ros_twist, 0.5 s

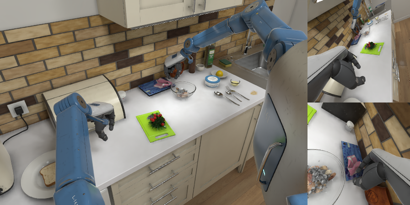R 515 -962 996, -2 -21 -98, 100 6 -3, 11, tips 21 43 177, 22 88 178, 9 62 106, -14 57 94, -30 55 84. L 710 -230 1105, -2 -11 -99, 11 99 -11, 20, tips 21 -37 177, 22 -96 178, 9 -62 105, -14 -57 94, -30 -55 85. Camera 370 439 1765, 16 -80 -58, -98 -19 -2

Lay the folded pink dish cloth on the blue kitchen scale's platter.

right_twist: {linear: {x: -0.002, y: 0.000, z: -0.002}, angular: {x: 0.00, y: 0.00, z: 0.00}}
right_gripper: {position: 0.007}
right_thumb: {thumb_x: 0.000, thumb_y: 0.001, thumb_z: 0.001}
right_index: {index_x: -0.001, index_y: 0.003, index_z: 0.001}
right_middle: {middle_x: 0.000, middle_y: 0.000, middle_z: 0.000}
right_ring: {ring_x: 0.000, ring_y: 0.000, ring_z: 0.002}
right_little: {little_x: 0.000, little_y: 0.000, little_z: 0.000}
left_twist: {linear: {x: 0.000, y: 0.000, z: 0.000}, angular: {x: 0.00, y: 0.00, z: 0.00}}
left_gripper: {position: 0.020}
left_thumb: {thumb_x: 0.000, thumb_y: 0.000, thumb_z: 0.000}
left_index: {index_x: 0.000, index_y: 0.000, index_z: 0.000}
left_middle: {middle_x: 0.000, middle_y: 0.000, middle_z: 0.000}
left_ring: {ring_x: 0.000, ring_y: 0.000, ring_z: 0.000}
left_little: {little_x: 0.000, little_y: 0.000, little_z: 0.000}
